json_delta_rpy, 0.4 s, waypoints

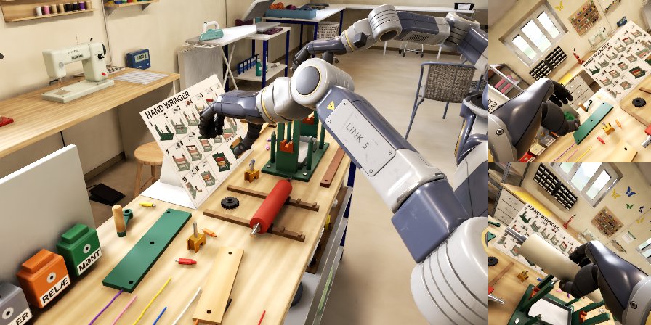R 579 -68 323, 36 9 -93, 89 25 37, 39, tips 15 20 124, 20 73 125, 4 73 125, -13 73 122, -28 72 109. L 491 358 311, 43 0 -90, -90 0 -43, 42, tips 15 -18 124, 21 -75 125, 4 -75 125, -13 -76 122, -27 -78 109. Base. Camera 61 836 600, 56 -68 -47, -77 -63 0

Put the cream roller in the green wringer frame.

{"right": {"position": {"x": 65.1, "y": -102.6, "z": -2.5}, "rotation": {"roll": -0.5, "pitch": -0.4, "yaw": 2.2}, "grip": 0.25, "thumb": {"thumb_x": 0.2, "thumb_y": 42.0, "thumb_z": -16.0}, "index": {"index_x": -0.2, "index_y": -22.1, "index_z": -6.5}, "middle": {"middle_x": 0.1, "middle_y": -11.3, "middle_z": -3.8}, "ring": {"ring_x": 0.4, "ring_y": -4.9, "ring_z": -1.0}, "little": {"little_x": 1.2, "little_y": -2.0, "little_z": -0.2}}, "left": {"position": {"x": -0.5, "y": -0.6, "z": 0.5}, "thumb": {"thumb_x": 0.1, "thumb_y": 0.3, "thumb_z": 0.0}, "index": {"index_x": 0.0, "index_y": 0.1, "index_z": 0.0}, "middle": {"middle_x": 0.0, "middle_y": 0.1, "middle_z": 0.0}, "ring": {"ring_x": 0.0, "ring_y": 0.1, "ring_z": 0.0}, "little": {"little_x": -0.1, "little_y": 0.3, "little_z": 0.0}}, "base": {"forward": 0.0, "left": -0.1, "turn_left": 0.0}}
